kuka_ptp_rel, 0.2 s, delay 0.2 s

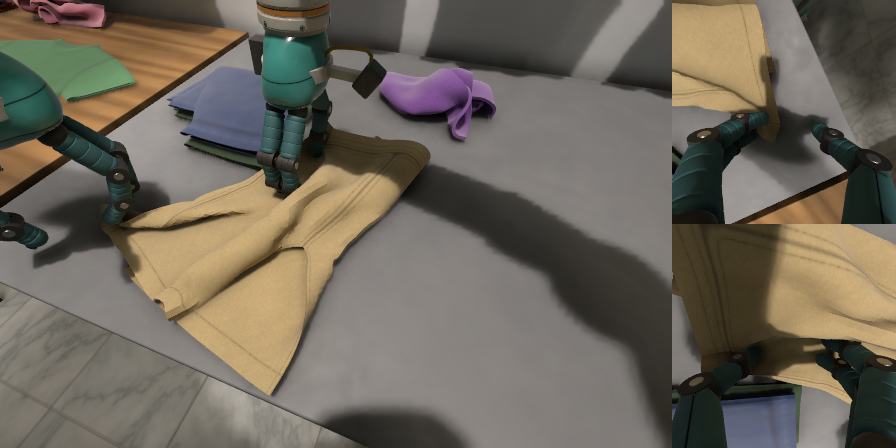R joints 91 -1 -86 53 87 -74 -107, 426 156 797, -2 2 -100, -100 1 2, 62, tips 0 -34 145, 12 48 146, -12 43 146. L joints 93 86 -122 137 -113 54 -141, 256 318 818, -4 4 -100, -82 57 5, 52, tips 0 39 146, 12 -24 144, -12 -38 147. Torso joints 480. Base. Head 20 52. Camera 178 26 1027, 58 21 -79, 34 -94 0

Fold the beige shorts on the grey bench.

R: GRIP(59.4)
L: PTP_REL {A1 -0.36, A2 -0.24, A3 -0.02, A4 -0.24, A5 -0.36, A6 -0.22, A7 0.17}
L: GRIP(57.7)
L: SET_index({index_x 0.0, index_y -4.9, index_z 0.7})
